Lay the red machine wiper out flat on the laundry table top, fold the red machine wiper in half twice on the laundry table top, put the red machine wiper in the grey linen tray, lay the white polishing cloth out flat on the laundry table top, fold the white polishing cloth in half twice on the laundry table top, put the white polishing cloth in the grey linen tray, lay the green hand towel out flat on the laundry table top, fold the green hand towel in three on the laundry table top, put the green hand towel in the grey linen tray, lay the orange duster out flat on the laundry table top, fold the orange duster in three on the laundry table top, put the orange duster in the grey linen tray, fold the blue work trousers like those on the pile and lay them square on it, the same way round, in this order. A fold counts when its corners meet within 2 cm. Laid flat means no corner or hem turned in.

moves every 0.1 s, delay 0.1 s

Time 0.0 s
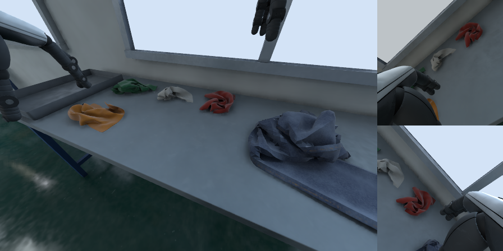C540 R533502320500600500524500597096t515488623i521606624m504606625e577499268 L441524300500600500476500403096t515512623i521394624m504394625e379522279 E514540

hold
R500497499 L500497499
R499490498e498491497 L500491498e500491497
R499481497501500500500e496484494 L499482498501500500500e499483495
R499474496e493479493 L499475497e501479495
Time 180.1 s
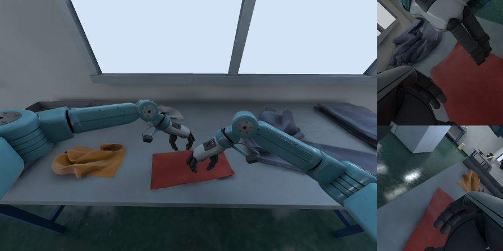C540 R508605312496600499401496487034t515523624i521571625m504571625e592575285 L496605339503600500401503483033t515477625i521429625m504429626e414546296 E500540

R492503498501498500500
hold
hold
hold
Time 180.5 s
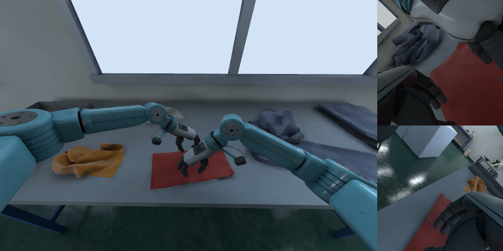C540 R504606311496600500402496483034t515523624i521571625m504571625e590575286 L499607339504600500402504483033t516477625i521429625m504429626e416546297 E500540

hold
R500503500 L500504500
R500507500 L500507500
R500510500 L500509500
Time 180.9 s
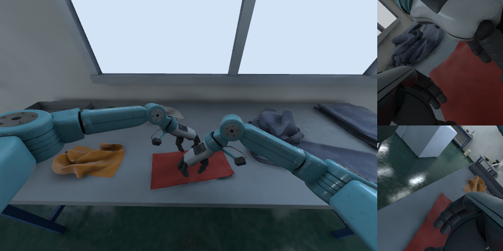C540 R504607311496600500402496483034t515523624i521571625m504571625e590576285 L499608339504600500402504483033t516477625i521429625m504429626e416546297 E500540

R500510500 L500509500
R500509500 L500510499
R499509500 L500510499
R499506500 L500506499
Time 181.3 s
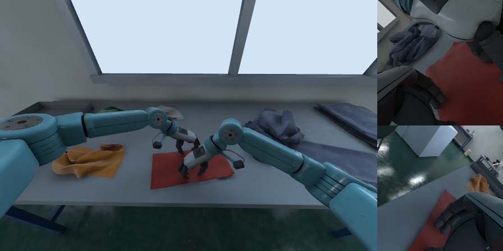C540 R504612312496600500402496483034t515522624i521571625m504571625e590578284 L499612339504600501402504483033t515477625i521430625m504429626e416549297 E500540

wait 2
Rt501501500
Rt501503500i500498500m500498500 Lt500498500i500502500m500502500
Rt501504500m500499500 Lt501496499m500502499
Rt501512498i500493499m500497499 Lt500498500m500502500
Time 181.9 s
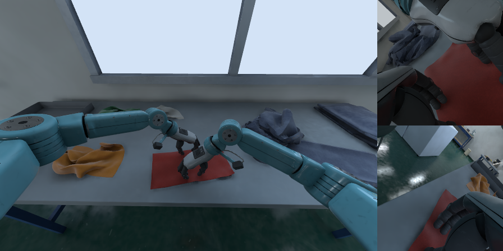C540 R504612312496600500401496483032t515523624i521570625m504571625e590578285 L499612339504600501402504483031t515477624i521431625m504430626e416549297 E500540

Rt502520495i499489497m500494498 L500504500t501497500i500502500m500501500
R500503499499500501500t502521494i499487497m500492498 Lt500499500m500502500
Rt502515495i500490497m500493498 Lt500498500i500502500
Rt501507499i500494499m500495500 Lt501491498i500506499m500504499
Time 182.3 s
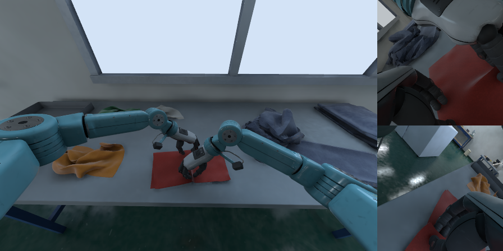C540 R504612311496600499402496483002t517543619i520558622m504562623e590578284 L499612339504600501402504483026t515474624i521433625m504433625e416549297 E500540

Rt500500501i500498500m500498501 Lt501485496i500510497m500505498
Rt499498501i500499500 Lt502483495i499511497m500506498
Rt499497502i500499501 Lt502484495i499511497m500506499
Rt499496502i500501501m500500501 Lt501490497
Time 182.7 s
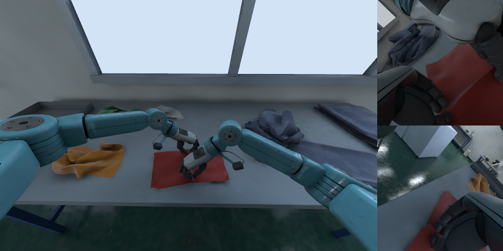C540 R504612311495600499402495483003t516541621i521558623m504561624e590578284 L499612338504600500402504483003t516459620i520442623m504439623e416549297 E500540

Rt500501500i500498500m500499500 Lt501489496i500509497m500505499
Rt500501500m500498500 Lt501492497
Rt501506498i500495499m500497499 Lt501491497i500508497m500505499
Rt501508497i500494498m500496499 Lt501493498i500507498
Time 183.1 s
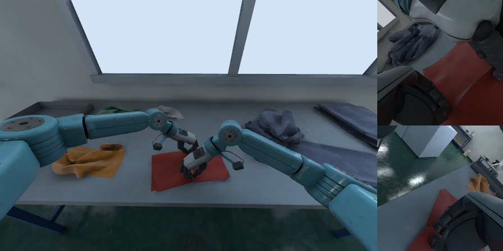C540 R504612311495600499402495483001t516542621i521557624m504559624e590578284 L499613338504600500402504483000t516452618i521447622m504445622e416549297 E500540

Lt501495499m500502500
Rt501507498 Lt499513506i500492503m500495503
Rt501513495i499490497m500496499 Lt500507504i500496502m500497502
Rt502516494i499488496 Lt500509504i500495502m500498502
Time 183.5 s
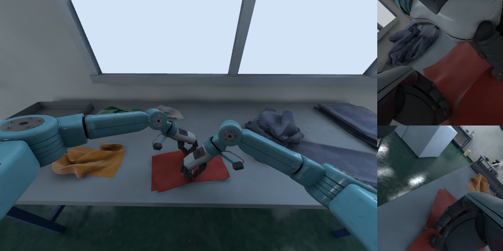C540 R504612311495600499402495483000t516542621i521557624m504557623e590578284 L499612338504600500402504483000t515457622i521445623m504443624e416549297 E500540

Rm501496498 Lt500503501m500499501
Rt502515494m501496499 Lt500498500i500501500m500501500
Rt501513495i500489496m500497499 Lt501494498i500504499m500502499
Rt501511496i500490497
Rt502518492i499486494m500495498 Lt501489496i499507498m500504499
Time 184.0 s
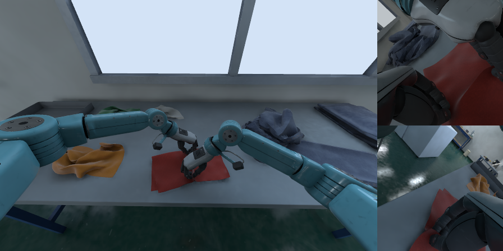C540 R504612311495600499402495483000t516543622i521557624m505555623e590578284 L499612338504600500402504483000t516456622i521445624m504444624e416549297 E500540

Rt502520491i499484494m500494498 Lt502482492i499512495m500506498
Rt502521490i499484493 Lt502482491i499513494m500506497
Lt503483491i499514493m500506497
Rt503522490i499483493m501494497 Li499514494
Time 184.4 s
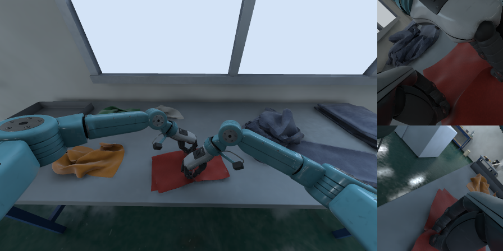C540 R504612311495600499402495483000t516543622i520556625m504554624e590578284 L499612338504600500402504483000t515450620i521446624m504448623e416549297 E500540

Lt500506504i500500501m500501502
Li499500502
Li499501502m501502502
Lt500499501i499503500m500504500
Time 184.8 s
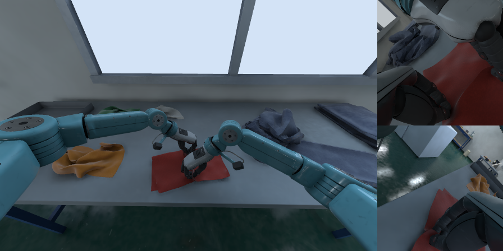C540 R504612311495600499402495483000t515543622i520556625m504554624e590578284 L499612339505600500402505483000t515456624i521447626m504449625e416549297 E500540

Li500505499m500505500
R500502501 Lt501496499i500504499m500501499
Lt502487494i499511496m501504497
Lt503476489i498517492m501508495
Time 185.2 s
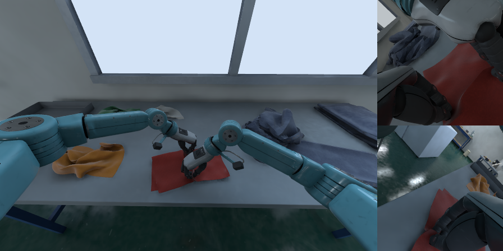C540 R504612311495600499402495483000t515543622i520556625m504554624e590578284 L499612339505600501402505483000t514455624i522449626m504451625e416549297 E500540

Lt504473486i497520490m501510495
Lt505475487
hold
Li497518491
hold
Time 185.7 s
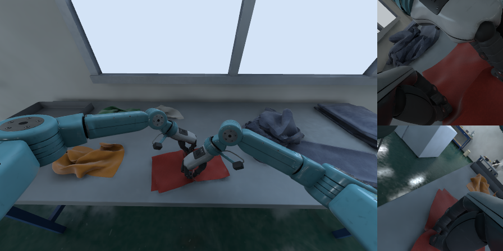C540 R504612311495600499402495483000t515543622i520556625m504554624e590578284 L499612339505600501402505483000t514452623i522451625m504452625e416549297 E500540

L500502500
R500496500 L500497500
R500490500 L500490500
R500485501 L500484500
R500484501t503522489i500482492 L499483500
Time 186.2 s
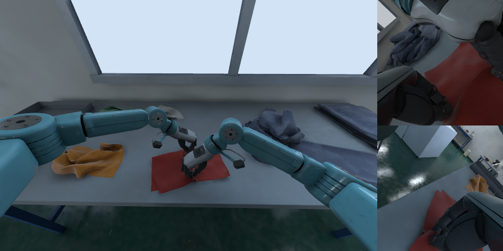C540 R504608311495600499402495483000t515543623i520556625m504554624e590576285 L499608338504600500402504483000t514452623i522451625m504452625e415547296 E500540

R500484500 L499484500
R500485500 L500485500
R500490500 L500490500t502492497i498507497m500502499
hold
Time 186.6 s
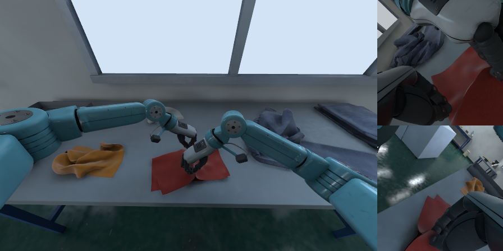C540 R504603311495600499402495483000t515543622i520556625m504554624e590574286 L499602338504600500402504483000t514452623i522450625m504452625e415544297 E500540

hold
Li499509496
Lt503490496
Li499510496m500503498
Lt503488495i498511496
Lt503488495
Lt503490496i499510496
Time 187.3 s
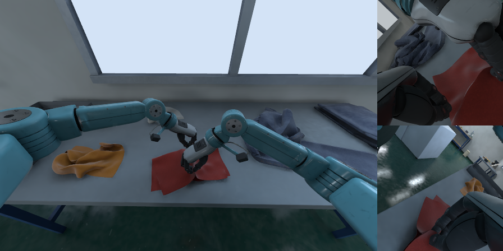C540 R504602311495600499402495483000t515543622i520556625m504554624e590574286 L499602338504600500402504483000t514453623i521449626m504451625e415544296 E500540

Lt503492497i499509497m501502499
hold
hold
Lt502495498i500507497m500501499
Li500507497
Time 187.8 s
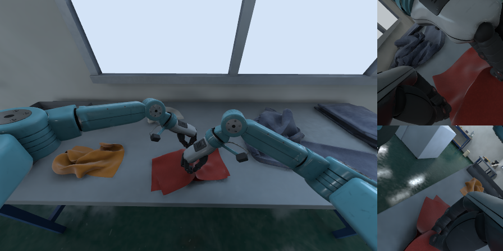C540 R504603311495600499402495483000t515543622i520556625m504554624e590574286 L499602338504600500402504483000t514453623i521449626m504451625e415544296 E500540

Lt502493497m500502499
Lt502497499i499502499m500501500
Lt502495499i499503499
Lt502495499
hold
Lt502496498i499503498m500500499
hold
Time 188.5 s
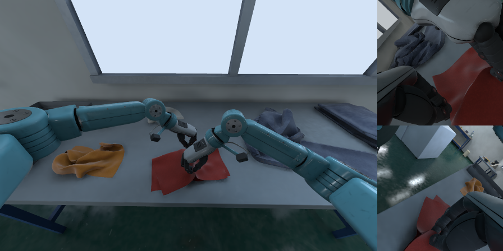C540 R504603311495600499402495483000t515543622i520556625m504554624e590574286 L499602338504600500402504483000t513455624i521450625m504451625e415544296 E500540

Lt502493498i499506498m500501499
Lt504484494i499511495m501504498
Lt504484494i499510495
Lt503489496i499508497m500503499
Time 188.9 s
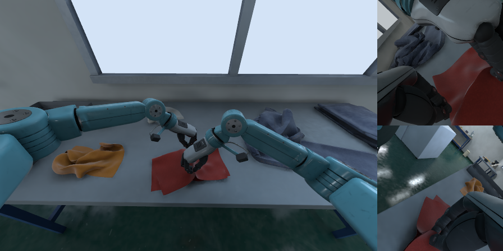C540 R504603311495600499402495483000t515543622i520556625m504554624e590574286 L499602338504600500402504483000t513453623i521450625m504451625e415544296 E500540

Lt503485494i499512495m500505498
Lt503487495i499512495
Lt502494498i498507497m500502499
Lt502495498i498505498
Lt502494497i498506497
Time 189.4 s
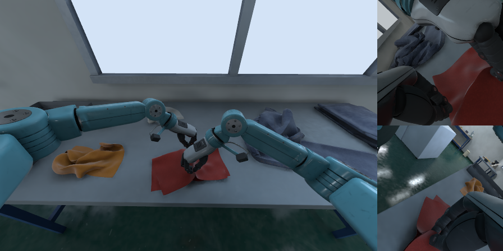C540 R504603311495600499402495483000t515543622i520556625m504554624e590574286 L499602338504600500402504483000t513453623i522449626m504451625e415544296 E500540

Lt503492497i499508497
Lt503489496i498510496m501504498
Lt504486494i498512495m501505497
Lt503489496i499510496m501504498
R500502500 L495498501t503492496i499508496m500502498
R500505500 L487494502t502499499i500503498m500499499e491494497
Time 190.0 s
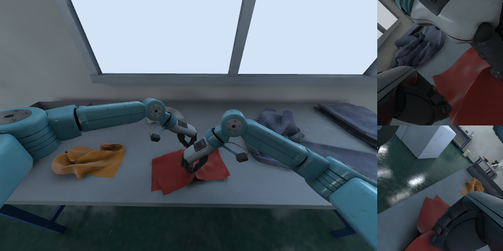C540 R504603311495600499402495483000t515543622i520556625m504554624e590574286 L499602338504600500402504483000t514452623i522449626m504451625e415544296 E500540

R500508500 L481492503t502508501i500494501m500494500
R499509500 L480492504t502513502i500491501
R499509500 L480492504t501511502i500495500m500494501
R499509500 L479491504t500509501i500495500m500494501
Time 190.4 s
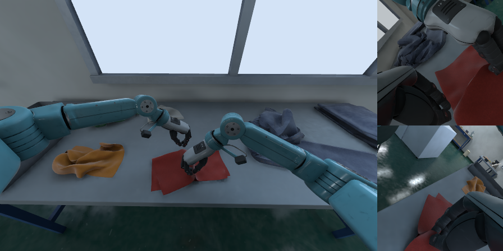C540 R504606311495600499402495483000t515543622i520556625m504554624e590576285 L490599340504600501402504483005t515463624i521442626m504444625e409543294 E500540

R499509500 L479491503i500497499m500495500
R500508500 L479492503t500505500i500495500m500494500
R500509500 L478492503
R500509499m500494497 L479492503t500508500i500492500m500492500
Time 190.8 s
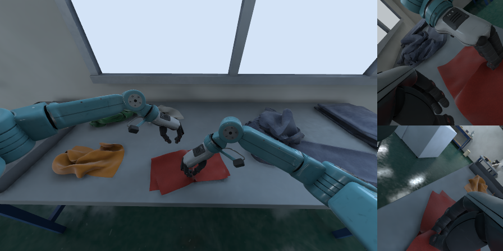C540 R504609311495600499402495483000t515543622i520556625m504554624e589577285 L482596341504600501402504483015t515468624i522438626m504438625e404542292 E500540

R500507499t502519492i500485494m500495498 L484494502t500512500i500488500m500488500
R499503500t501509497i500491497m500498500 Lt500516500i500484500m500486500e497496498
R498500500t500492501i500503500m500507501 L499499501t500517500i500483500m500484500
R498500499500500499500t499489501i500506500m500508501 Lm500488500
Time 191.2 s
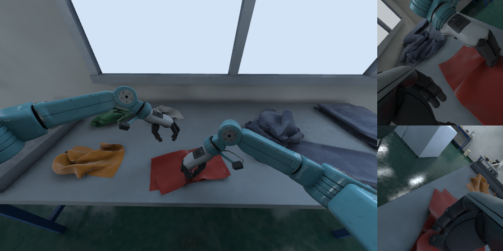C540 R503612311495600499402495483000t516542623i521557625m504555624e589578284 L477594342504600501402504483049t515485625i522420626m504422625e401541290 E500540

Rt499488502m500508501 L500501500
R498500500t500490502i500507501m500506501
R498500500t500491501m500505500
R498501500t500489500i500506500m500505500
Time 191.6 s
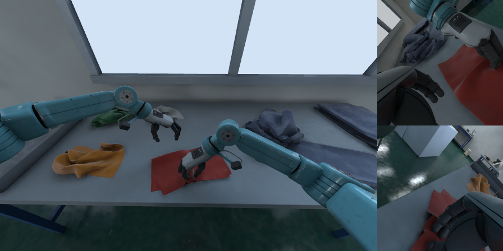C540 R503612311496600499401496483019t515530624i521564626m504564625e588578285 L477594342504600500402504483062t515491625i522415626m504415625e401541290 E500540

R498501500i500504500
R498501499500500499500t500490500i500504500m500504500
R498501499t500491500i500504500m500504500
R498501500t501491500i500505500m500505500
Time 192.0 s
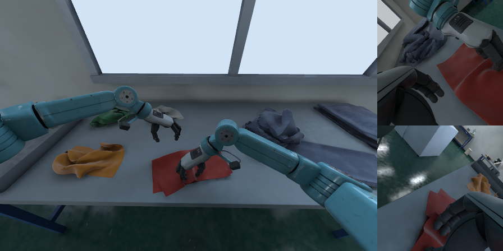C540 R502612311497600499401497483035t515520624i521570625m504570625e588578285 L477594342504600500402504483062t515491625i522414626m504415625e401541290 E500540

R498501500t501491500i500506500m500506500
Rt501487499i500510500m500510500
R500497500t500482499i500513500m500514500
R503490501t500479498i500515500m500515500
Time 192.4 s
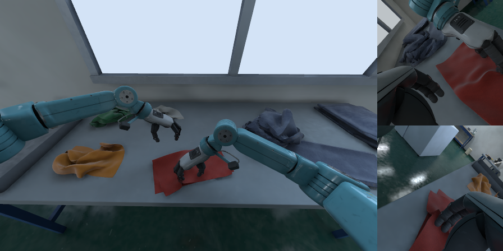C540 R501611311498600499401497483059t516506623i521580626m504581625e587578285 L477594342504600500402504483062t515491625i522414626m504415625e401541290 E500540

R505485502t500489500i500512500
R506483502t500501501i500501500m500501500
R513484502501503500500t499509502i500496500m500496500
R525487504500509500500t499509501
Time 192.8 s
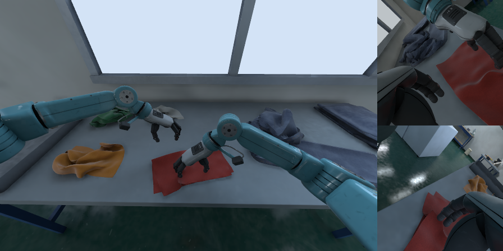C540 R503606311497600499401497484076t516498624i521589626m504589625e588576286 L477594342504600500402504483062t515491625i522414626m504415625e401541290 E500540

R535490504500513500500t500511500i500496500m500495500
R537490504500514500500t500511500i500495500m500494500
R537489504500514500500t500511500i500491500
R536489504499514500500t500510500i500495500m500494500
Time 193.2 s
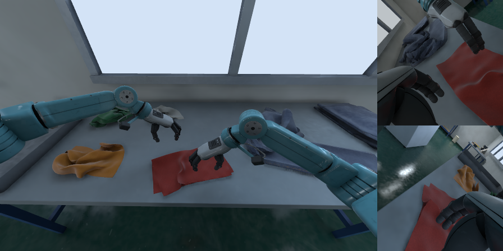C540 R517601313497600500400497502056t515511624i521583626m504582626e600573281 L477594342504600500402504483062t515491625i522414626m504415625e401541290 E500540

R537489503499514500500t500510500i500493500m500491500
R538490504500514500500t500509500i500494500m500494500e531486477
R538490504500514501500t500510500i500489500m500492500
R537491504500514501500t500505500i500494500
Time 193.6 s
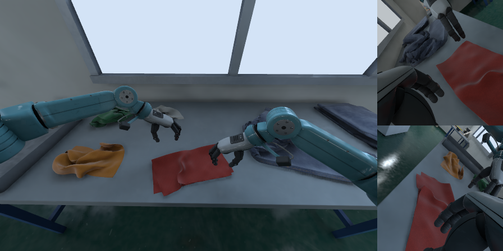C540 R535596315496600501403496525033t515524625i521572626m504573626e616567269 L477594342504600500402504483062t515491625i522414626m504415625e401541290 E500540

R527493503500511500500t500503500i500494500m500494500
R512497501t500499500i500498500m500499500
Rt500506499i500494499m500498499
Rt500502500i500498500m500497500
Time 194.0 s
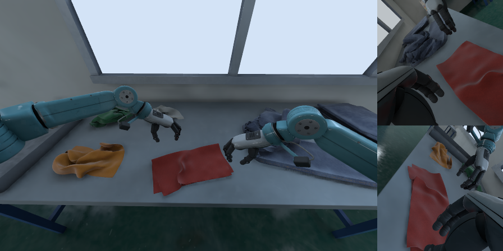C540 R542594316496600501406496534025t515527624i521566626m504568625e620565265 L477594342504600500402504483062t515491625i522414626m504415625e401541290 E500540

R500500500t500504499i500496499m500497499
R500501500t500501500i500499500m500498500 L500501496t500496500i500503500m500503500
R498505502i500498500 L501504482499499500500t500495500i500505500m500505500
R495508503t500505499i500497499m500499500 L503507469497498500500t500494500i500508500m500508500
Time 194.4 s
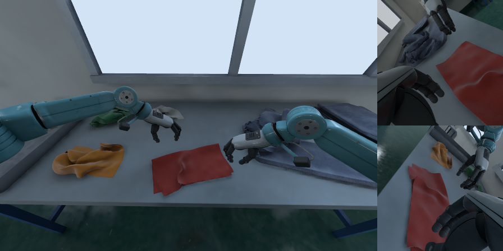C540 R542594316496600501406496534019t515530624i521563625m504565625e620565265 L477594341504600500402504482058t515489625i522416626m504416625e400541290 E500540

R494510503t499500500i500499500m500499500 L504509462496498499500i500505500m500505500
R494510502t500504499i500497499m500498499 L503510460496498499500t500494500i500507500m500507500e484497489
R494510503t500500501i500501501m500498500 L502510460496498499500t500489500
R494510503t500501500i500499500m500499500 L502509461496498499500t500489500i500508500m500507500
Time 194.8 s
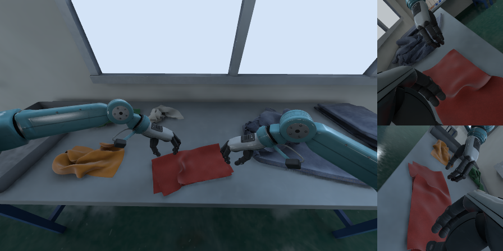C540 R539599317496600501406496534013t515533624i521560625m504563625e618567266 L478598322505600495402504479041t515481625i522425626m504425625e392540284 E500540

R495511503t501508498i500495499m500497500 L502509461496498499500t500489500i500511500m500511500
R495512503t500501500i500498500m500497500 L502510460496498499500t501497499i499504499m500502499
R495511503t500502500i500499500m500499500 L502510460496498499500t501488497i499509498m500505499e491499492
R495509503t499497502i500502501m500499501 L503509464496498500500t500496500i500505500m500504500e493498494
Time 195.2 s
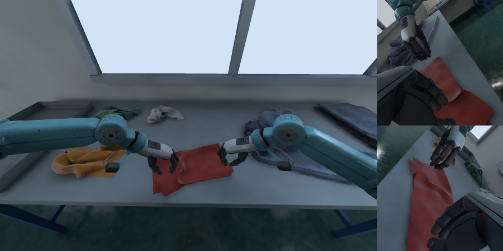C540 R537603318496600501406496534008t516536623i521558625m504560625e616570267 L479602305507599490403504475022t515470624i521434625m504432625e387540280 E500540

R497506502t500502500i500498500m500499500 L502505478497499500500t500493501i500509501m500511501
Rt501508497i500494498m500497499 Lt500496499i500503499m500502499
Rt500499500i500501500m500499500 Lt502481493i499512495m500507497
Lt500499500i500502500m500503500
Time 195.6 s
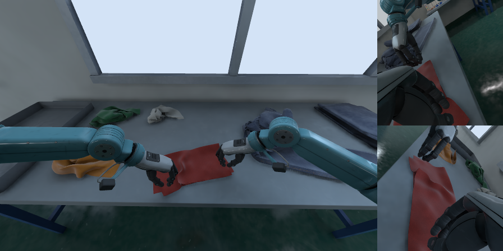C540 R536605319496600501406496534002t516540623i521555624m504559625e615571267 L480603300507599488403503474007t516463623i521442624m504439624e387540279 E500540

R500499500 L500500500t500497499i500503500m500503500
Lt499509503i501495502m500498501
Lt500504501i500498500m500499500
R500503500 L500504500t500495499i500504499m500503500
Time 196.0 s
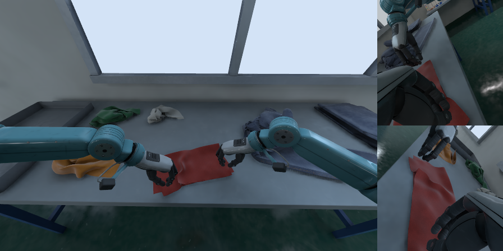C540 R536605319496600501406496534009t515535624i521559625m504559625e615570267 L480603300507599487403503474004t516462623i521443625m504442624e387540279 E500540

R500507501 L500509500t500499500i500500501m500499500
R500511501 L500512501t501493498i500504499m500502499
R500512500 L500513502t500505502i500497501m500499501
R500512500 L500513501t500499500i500501499m500501500
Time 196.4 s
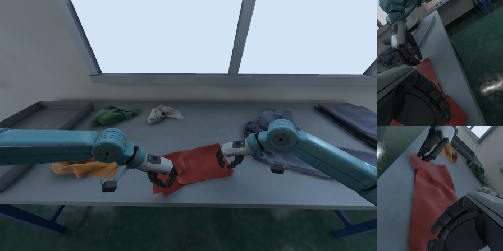C540 R536609319496600501406496534010t515535624i521559625m504559625e615572267 L480608300507599487403503474000t516459623i521445624m504443624e387543279 E500540

R500511500 L500513501t500494498i500504498m500503499
R500508499 L498509501500501500500t499503501i500499501m500501500
L494504500500502500500m500499501
L491501500500502500500
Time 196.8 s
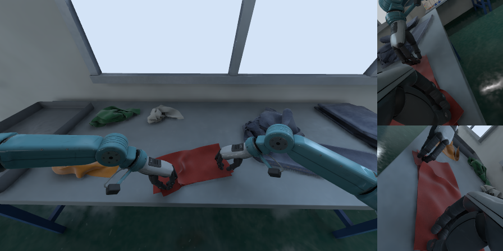C540 R536611319496600501406496534009t515535624i521559625m504559625e615573266 L479611300507599487403503476001t515460623i521444625m504444624e387545279 E500540

L490501500500502500500t500504501
Rt500498501 L490501500500502500500
L490501500500502500500t500503501m500500501
L490502500500502500500t500503501
